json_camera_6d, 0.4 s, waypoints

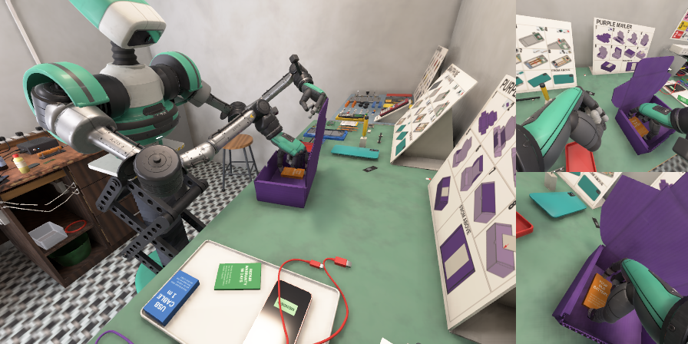R 118 -6 756, 8 87 49, 93 11 -35, 46, tips 15 5 124, 15 87 125, 6 45 63, -10 43 56, -22 42 51. L 185 -201 815, -31 94 -17, -86 -19 48, 0, tips 21 -44 81, 17 -48 124, 6 -43 75, -10 -40 67, -22 -38 60. Base. Camera 395, -8 -87 -49
{"right": {"position": [0.118, -0.006, 0.756], "rotation": [0.354, -0.480, 0.802, 0.932, 0.110, -0.345], "gripper": 0.046, "thumb": [0.015, 0.005, 0.124], "index": [0.015, 0.087, 0.125], "middle": [0.006, 0.045, 0.063], "ring": [-0.010, 0.043, 0.056], "little": [-0.022, 0.042, 0.051]}, "left": {"position": [0.185, -0.201, 0.815], "rotation": [-0.419, -0.293, -0.859, -0.855, -0.190, 0.482], "gripper": 0.000, "thumb": [0.021, -0.044, 0.081], "index": [0.017, -0.048, 0.124], "middle": [0.006, -0.043, 0.075], "ring": [-0.010, -0.040, 0.067], "little": [-0.022, -0.038, 0.060]}, "base": [0.000, 0.000, 0.000]}

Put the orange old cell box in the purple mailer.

{"right": {"position": [0.118, -0.003, 0.757], "rotation": [0.355, -0.483, 0.801, 0.931, 0.110, -0.347], "gripper": 0.050, "thumb": [0.015, 0.003, 0.124], "index": [0.015, 0.090, 0.125], "middle": [0.006, 0.045, 0.063], "ring": [-0.010, 0.043, 0.056], "little": [-0.021, 0.041, 0.051]}, "left": {"position": [0.185, -0.201, 0.816], "rotation": [-0.418, -0.294, -0.859, -0.855, -0.191, 0.482], "gripper": 0.000, "thumb": [0.021, -0.044, 0.081], "index": [0.017, -0.047, 0.124], "middle": [0.006, -0.043, 0.075], "ring": [-0.010, -0.040, 0.066], "little": [-0.022, -0.038, 0.060]}, "base": [0.000, 0.000, 0.000]}
